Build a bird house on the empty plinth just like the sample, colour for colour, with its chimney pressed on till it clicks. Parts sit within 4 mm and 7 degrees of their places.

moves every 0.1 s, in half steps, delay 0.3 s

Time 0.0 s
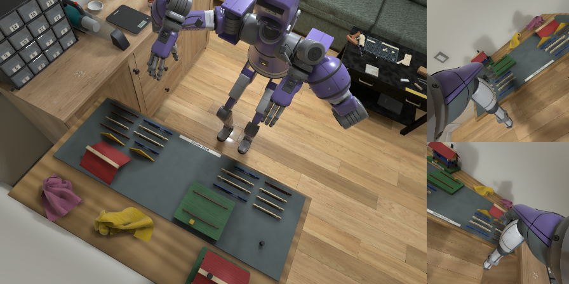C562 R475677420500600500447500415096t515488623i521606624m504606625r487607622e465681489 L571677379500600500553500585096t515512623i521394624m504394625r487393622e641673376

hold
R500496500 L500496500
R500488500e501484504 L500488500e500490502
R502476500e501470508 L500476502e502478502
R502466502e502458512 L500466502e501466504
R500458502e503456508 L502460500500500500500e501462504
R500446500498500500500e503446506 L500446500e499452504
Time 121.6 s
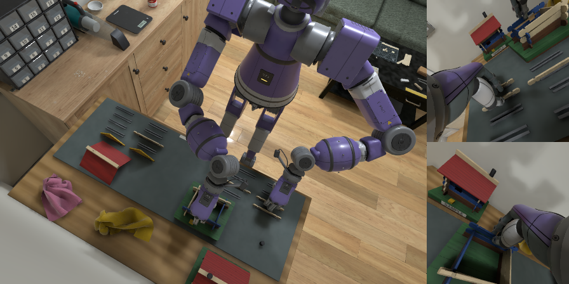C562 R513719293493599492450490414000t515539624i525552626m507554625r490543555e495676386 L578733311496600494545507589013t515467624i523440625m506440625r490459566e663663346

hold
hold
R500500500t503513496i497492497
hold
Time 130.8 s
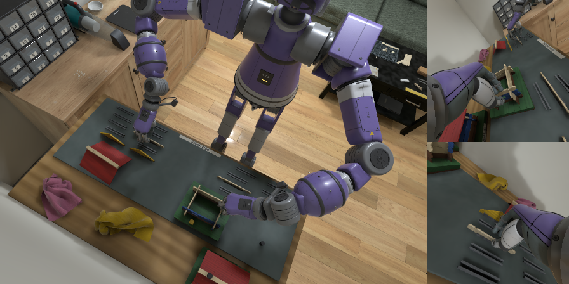C562 R456734376497600494454493411013t515533625i523561626m507560625r490540566e456650465 L538713299490599500597510479013t515467624i523439626m507439626r490460565e628654322

L561528510502436498500
L559528508502436500500
L560526506502436500500
L562526504502436498500
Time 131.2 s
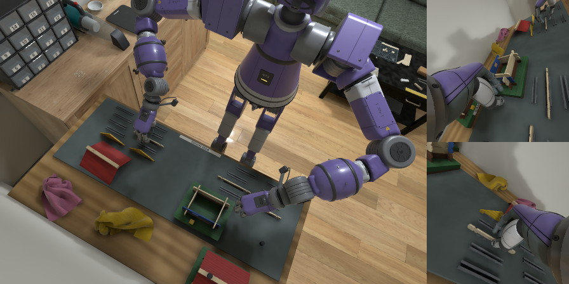C562 R456734376497600494454493411013t515533625i523561626m507560625r490540566e456650465 L551718301491600497597509524013t515467624i523439626m507439626r490460566e645652328

L560528504500436498500
L556530504500440500500
L550532505500446500500
L538534503502458498500
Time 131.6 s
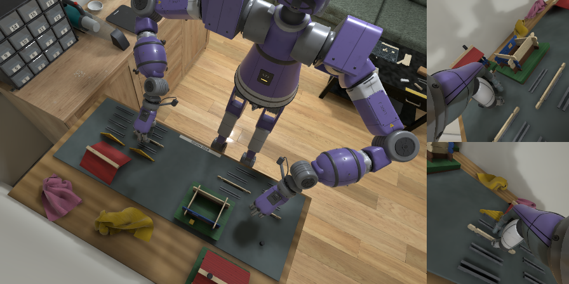C562 R456734376497600494454493411013t515533625i523561626m507560625r490540566e456650465 L562723302493600495579508560013t515467624i523439626m507439626r490460566e656656336

L524532503502472498500
L514526500500486498500
L506518501
L500510500500498500500
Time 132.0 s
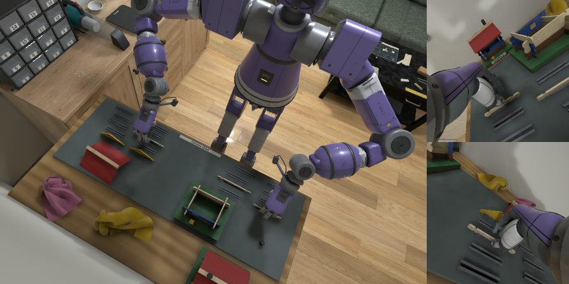C562 R456734376497600494454493411013t515533625i523561626m507560625r490540566e456650465 L573729303495600494551508586013t515467624i523439626m507439626r490460566e659661341

L500504500
L500500500
hold
hold
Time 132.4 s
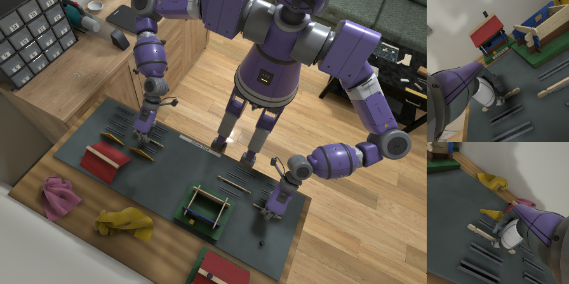C562 R456734376497600494454493411013t515533625i523561626m507560625r490540566e456650465 L574733303496600494545507589013t515467624i523439626m507439626r490460566e659664342

L500504500
L500508500500502498500
L500514500
L498516498t500497500i500503500m500504500e494502497
L500514500t500495500i500505500m500506500
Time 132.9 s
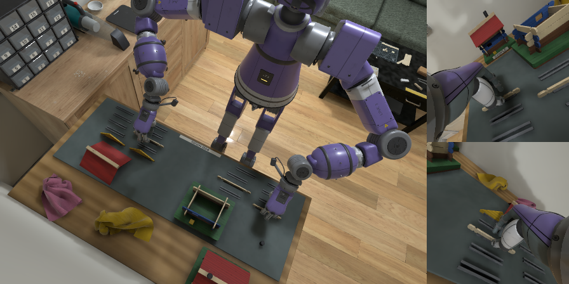C562 R456734376497600494454493411013t515533625i523561626m507560625r490540566e456650465 L575734303496600494545507589013t515467624i523439626m507439626r490460566e659664342

L500508498t500495500i500506500m500506500
Lt500495500i500506500m500506500
L500502500t500495500i500506500m500506500
Lt500497499i500502499m500502499
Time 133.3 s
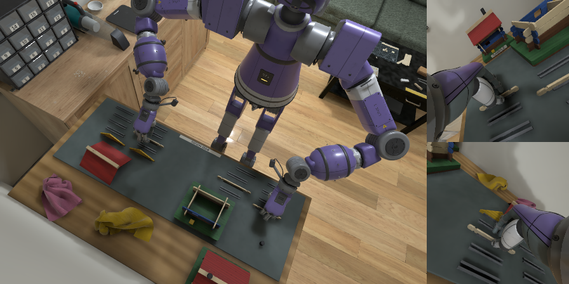C562 R456734376497600494454493411013t515533625i523561626m507560625r490540566e456650465 L574736303497600494546507589006t515464625i524443626m507443626r490460566e657664342

Lt501491496i499503497m499503497r500500499
Lt501486494i498505497m499505496r500500497
hold
L500494500r500500497
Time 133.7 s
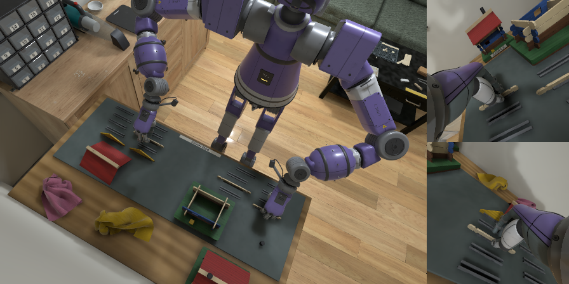C562 R456734376497600494454493411013t515533625i523561626m507560625r490540566e456650465 L574737303497600494546507589001t515462625i524447626m507446626r490460566e657665342

L496486499500502500500r500500497
L486472500498510500500
L473460502500518500500i499506497r500500497
L451444505500532500500
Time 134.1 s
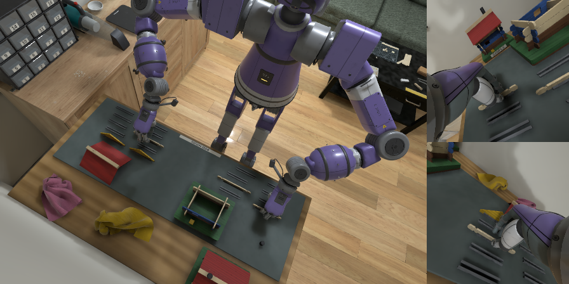C562 R456734376497600494454493411013t515533625i523561626m507560625r490540566e456650465 L574736303497600494546507589000t515460624i523446625m506446625r490460562e657664342

L430434507500544500500r500499497
L414430509500554500500
L406432509502562500500
L402438511502564502500i499506498r500499499e442470450
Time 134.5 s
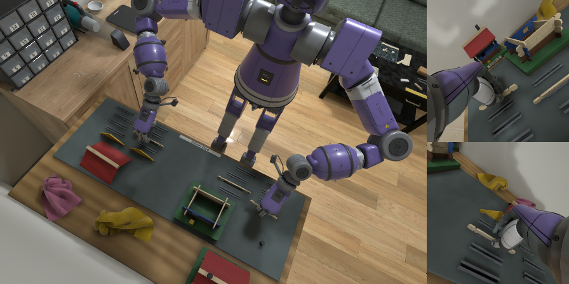C562 R456734376497600494454493411013t515533625i523561626m507560625r490540566e456650465 L567727304496600494560507579000t515460624i523446625m506446625r490459559e657662339

L400444511500564502500
L400452509500564500500
L402458509502564500500
L400464509502564500500
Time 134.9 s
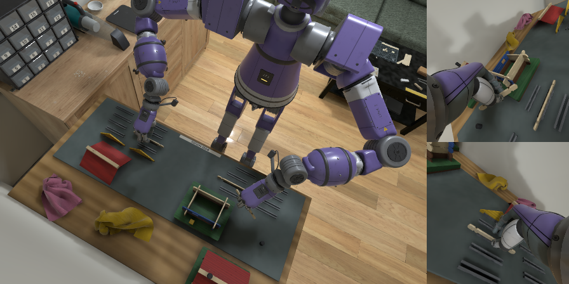C562 R456734376497600494454493411013t515533625i523561626m507560625r490540566e456650465 L547713306494600497589507546000t515460624i524446625m506446625r490458557e647657330

L402470509500564500500
L400478511500564502500
L410492510500558502500
L424512510500548502500
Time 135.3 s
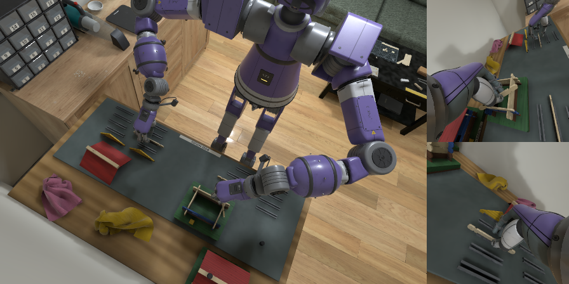C562 R456734376497600494454493411013t515533625i523561626m507560625r490540566e456650465 L526705308493600500600507501000t515460624i524446625m506446625r490458556e628652322

L445528507500534502500
L469542504500522500500
L486544500
L496536499498504500500
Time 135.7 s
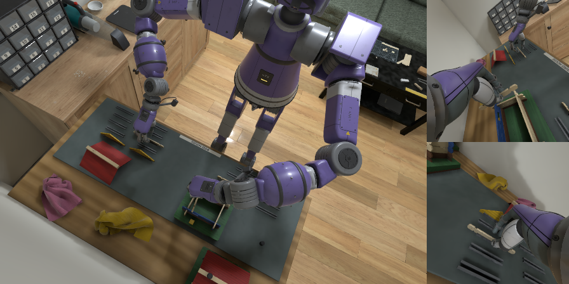C562 R456734376497600494454493411013t515533625i523561626m507560625r490540566e456650465 L508705310493600503593508463000t515460624i524446625m506446625r490458556e604653321

L500522500
L500510500
hold
L500500500
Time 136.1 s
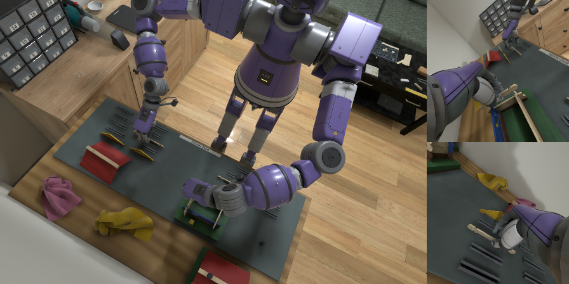C562 R456734376497600494454493411013t515533625i523561626m507560625r490540566e456650465 L505713310494600504589507456000t515460624i524446625m506446625r490458556e595657324

Lt502489496m499506497r500499499
hold
hold
L502502500500500502500
L504504501499500508500
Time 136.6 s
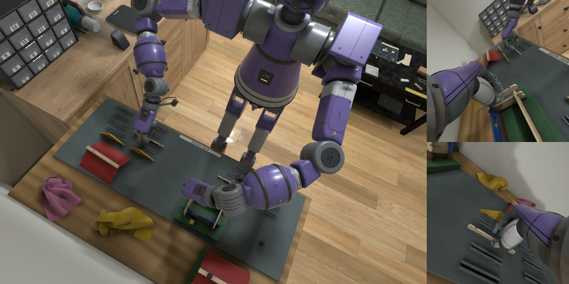C562 R456734376497600494454493411013t515533625i523561626m507560625r490540566e456650465 L505713311494600503589507456000t515460624i524446625m506446625r490457556e595658324

L504506501499500510500
L502508500499500508500
L500510500
L500510500
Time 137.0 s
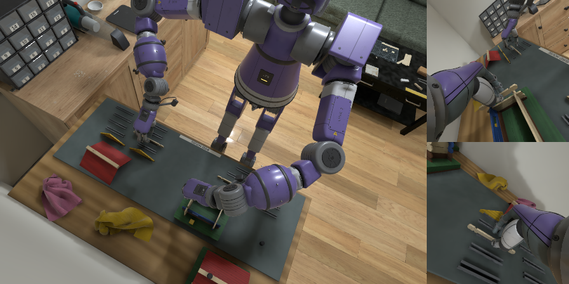C562 R456734376497600494454493411013t515533625i523561626m507560625r490540566e456650465 L505714311491600503589509456000t515461624i524446625m506446625r490457555e596659324

L500510500
L500510500
L500510500
L500508500
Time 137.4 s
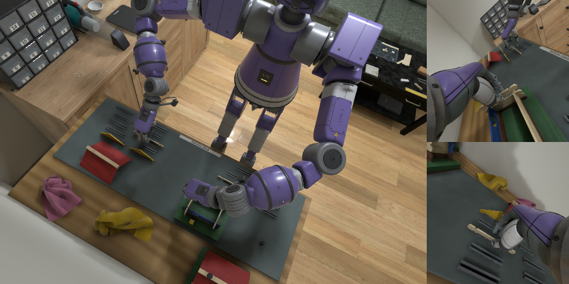C562 R456734376497600494454493411013t515533625i523561626m507560625r490540566e456650465 L505716311488599503589512456000t515461624i524446625m506446625r490457555e598660325

L500506500
hold
hold
hold
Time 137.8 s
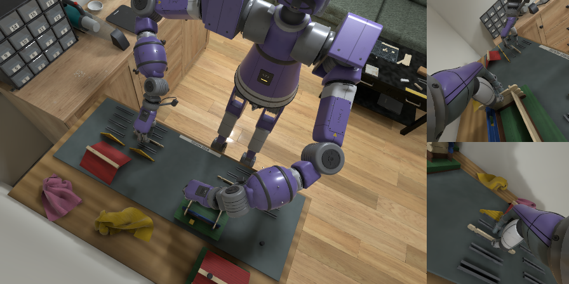C562 R456734376497600494454493411013t515533625i523561626m507560625r490540566e456650465 L505718311488599503589512456000t515461624i524446625m506446625r490457555e597661325

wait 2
R500504500 Lt501494499i499504499m500503499
R500508498 Lt500499500i500501500m500501500
R500512498 Lt500501500i500499500m500499500
R500514500t500503500i500496500m499497500 Lt500501500i500498500m500498500
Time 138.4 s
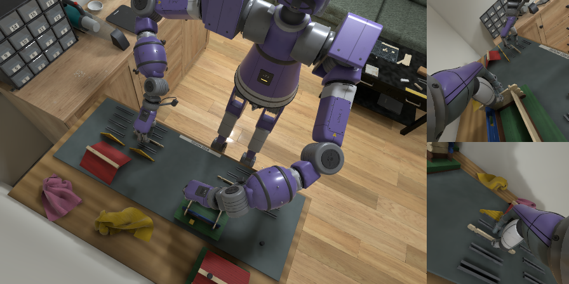C562 R456734376497600494454493411013t515533625i523561626m507560625r490540566e456650465 L505718311488599503589512456000t515461624i524446625m506446625r490457555e597662325

R500512500t500506500i500494500m499495500 L500500500t500502499i500497499m500497499
R500510500498500500500i500494500m500495500 Lt500503500i500497500m500497500
Rt500505500i500493500m500495500 L500498500t500506500i500493500m500493500r500502504
Rt500505500m500495500 L500496500r500503506
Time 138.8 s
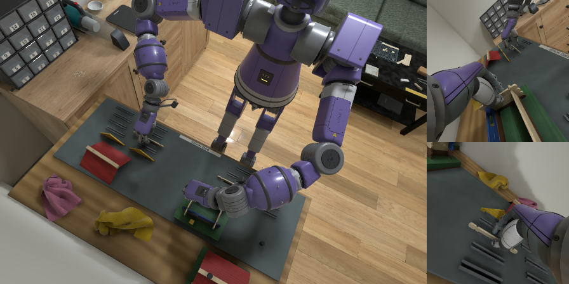C562 R456736375497600494455493411010t515534625i524559626m506559626r490540566e457652464 L505718311488599503589512456003t515463624i524444625m506444625r490457555e597661325

Rt501503499i500497499m500499499 L500492500t500504500r500502508
Rt501508497i499496498m500497498r500500498 L500488500
Rt502513495i498494497m500495497r500500497 L502476500r500500504e507482491
Rt501513495m499494497r500500497 L504464501500496500500t500498500i500502500m501502500r500500503
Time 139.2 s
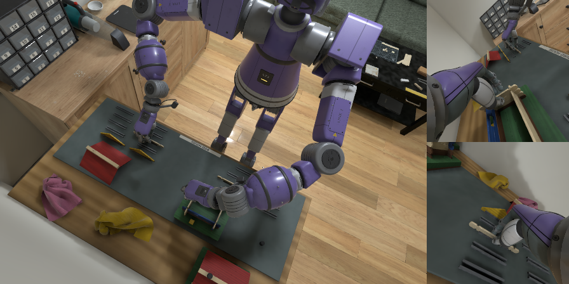C562 R456737375497600493455492411001t515538625i524554627m506554626r490540566e457652464 L505717311488599503589512456015t515468624i524438625m506438625r490459560e597661325

R500494500t501513496i498492497m499493497r500500497 L512460504502486500500t500496500i499501500r500500501
R503488496r500500497 L521472511502476498500t500499500i500501500m500502500r500500501
R508476487t502513496r500500497 L534488515500462498500t500497500i500501500m500502500
R518466474r500500497 L546506520500450498500t500501500m499500500
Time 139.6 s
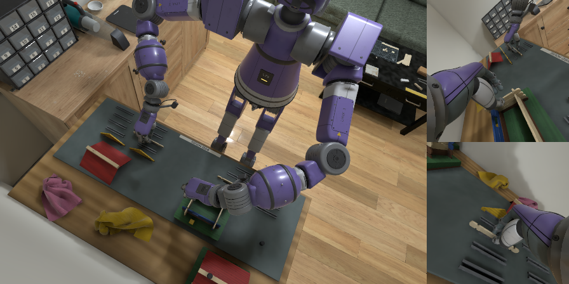C562 R456737375497600493454492411000t515540624i524554626m506554625r490540563e457652464 L506711311488599502590512458015t515468624i524438625m506438625r490460566e599658323

R530456456 L555522526502440498500m500499500
R543450437t502513495r500501497 L557530530502436500500m500499500
R553450424e499540445 L555532530502436500500
R560450413e504550426 L557534528502434498500
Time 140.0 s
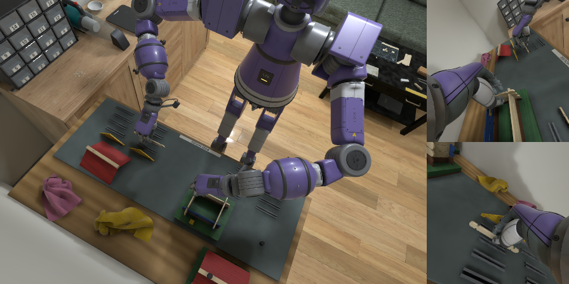C562 R458733373497600493454492411000t515539625i524553626m506554626r490541560e456652464 L512710313489599499598510481012t515466624i524439625m506440625r490460566e613656321

R563454408r500501499 L555534524502434498500
R563456408 L555532524502434500500
R565462406 L557534524502432500500
R565464404 L555534524502432498500
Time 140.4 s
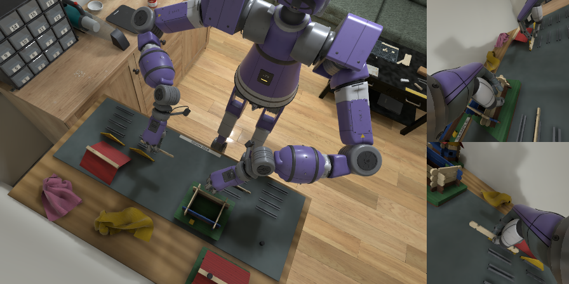C562 R468723358497600493454492411000t515539624i524553626m506554626r490542557e457660453 L525716320491600496596510527014t515467624i524439625m506439625r490460566e627662325

R566470402502498500500 L551538523502436498500
R563474406e539518388 L546538520502446498500e501540534
R565476404e545510389 L536538515500458498500
R565480404498500502500e553506394 L525534509500472498500
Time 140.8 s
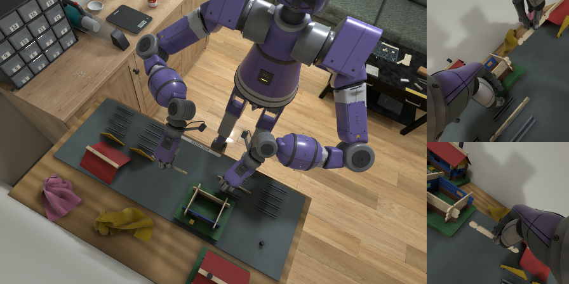C562 R483713335497600493455493411000t515539624i524553626m506554626r490542556e462671432 L538724325493600494568509572014t515467624i524439625m506439625r490460566e633674335

R567486404e560502399 L513528506500484498500
R568490402e566496402 L506520503
R563498410 L500510500
R553508422
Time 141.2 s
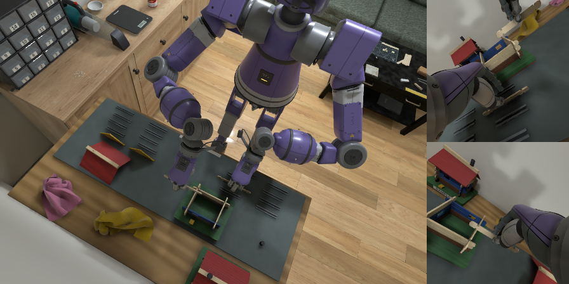C562 R495709318497600494455494411000t515539624i524553626m506554626r490542556e471674408 L544730328495600493548508587014t515467624i524439625m506439625r490460566e634681341

R540514441
R526518459
R513518480
R503514492
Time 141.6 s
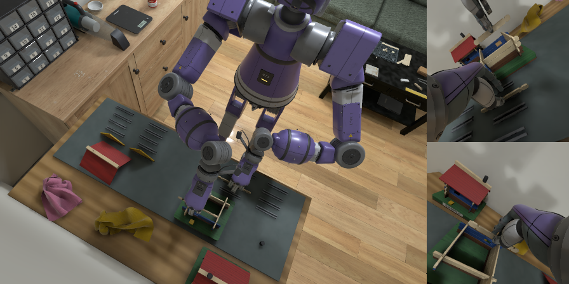C562 R509709299497600494455493411000t515539624i524553626m506554626r490542556e485673390 L545733328496600493545508589014t515467624i524439625m506439625r490460566e634682342

R500508500
hold
hold
hold
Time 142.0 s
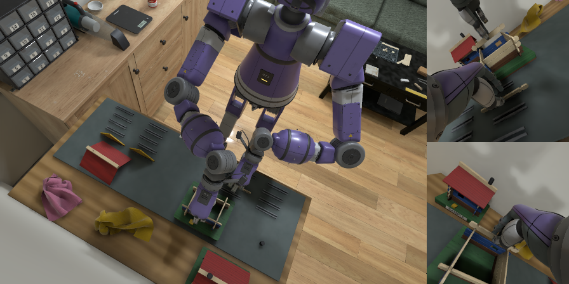C562 R512712293496600494455493411000t515539624i524553626m506554626r490542556e491673386 L545733328496600493545508589014t515467624i524439625m506439625r490460566e633682342

hold
R500502500500500502500
R502506502495500505500
R504508503493500505500
R502510502496500503500
R500512500498500502500
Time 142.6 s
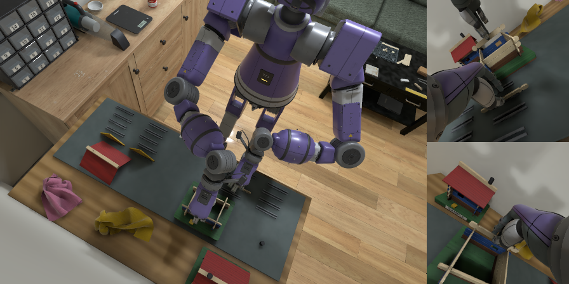C562 R512712293496600493455492411000t515539624i524553626m506554626r490542556e491673386 L545733328496600493545508589014t515467624i524439625m506439625r490460566e633682342

R500512500
R502510500
R502510500
R500508500
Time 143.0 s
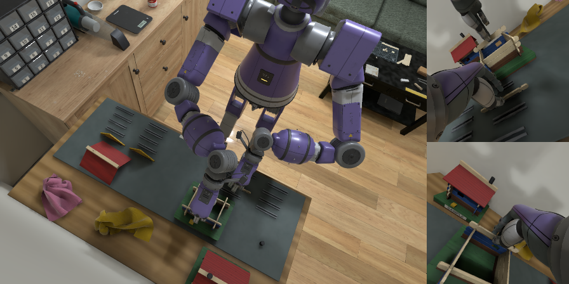C562 R512714293493599490456488411000t515539624i524553626m506554626r490542556e491675387 L545733328496600493545508589014t515467624i524439625m506439625r490460566e633682342

hold
hold
hold
hold
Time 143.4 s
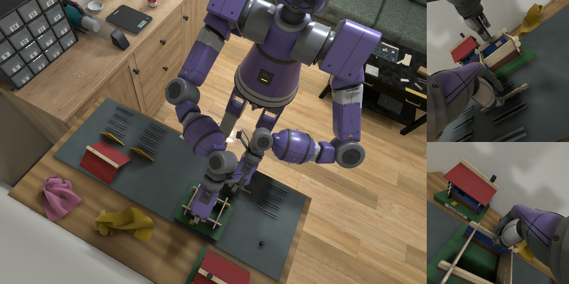C562 R513716293493599490456488411000t515539624i524553626m506554625r490542556e492675387 L545733328496600493545508589014t515467624i524439625m506439625r490460566e633682342

hold
R500502500t501506498i499496498m500497498 L500504500
Rt500499500i500499500m500499500 L500508500502500498500
R500500500i500501500m500501500 L500514500
Rt500499500i500502500m500502500 L498518500t500498500i500502500m500503500
R500494500t500499500i500503500m500503500 L498516500t500496500i500504500m500505500
R498488502t500498500i500503500m500503500 L500510500i500504500m500505500
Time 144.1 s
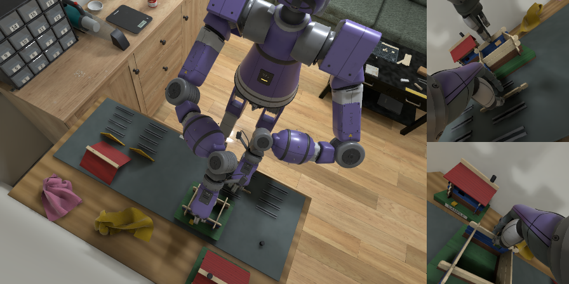C562 R513716293493599490456488411000t515539624i524554626m506554625r490542556e492675387 L545734328496600493545508589014t515467624i524439625m506439625r490460566e633682342

R493478505t500493500i500508500m500507500r500499504 L500504500t500496500i500505500m500505500
R488472511t501498500i500502500m500501500r500498506e479488503 L500502500t500496500i500505500m500505500
R472472525t501498500i500503500m500502500r500498506 Lt500496500i500505500m500505500
R452478540r500499505 Lt500499500i500501500m500501500
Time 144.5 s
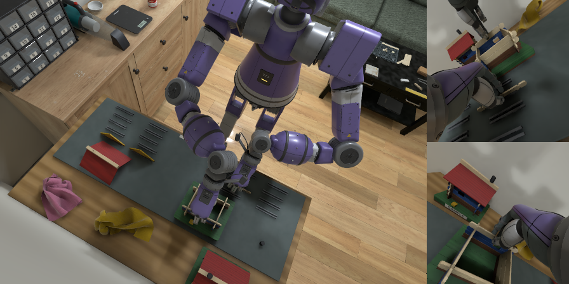C562 R513715293493599490456488411005t514537624i524557626m506557626r490542556e491675387 L545737328497600494545507589007t515464624i524442625m506443625r490460566e633683343

R432490557t500499500r500500504 Lt501494498i499501499m500502498r500500499
R418502570 Lt501489496i499503498m499504497r500500497
R411510579502502498500e430496587 L500496500t501487495i498505497m499506496
R406512582e431488594 L498490500t501489496r500500497
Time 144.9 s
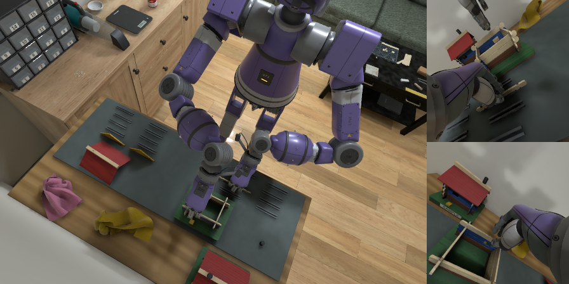C562 R507709298493599490456488411012t515533624i524561626m506560626r490540563e484674391 L545737328497600494545507589002t515463625i524446626m506447626r490460566e633683343

R406514580502500498500e439484597 L493476495t501489496i499506498m500507497r500500497
R406516582e444480597 L485462490r500500497
R406514580502500498500e451472596 L472446480r500500497
R409514578e459466593 L459436472
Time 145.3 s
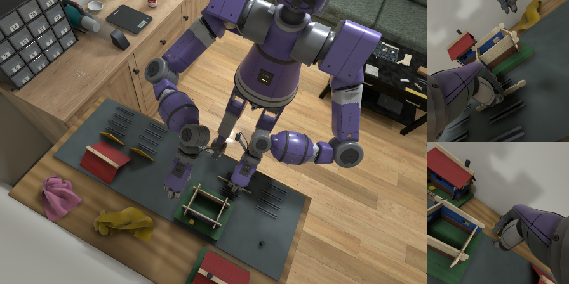C562 R489710314493599490455488412014t515532624i524562626m506561626r490540566e470673409 L545736328497600494545507589000t515461624i523446625m506446625r490460563e633683343

R404512580502500498500e465458594 L449426463r500499497
R409514578e472454589 L441426460500498500500
R406514580e476448586 L437426457
R406514580502502498500 L441434460498498500500r500499498
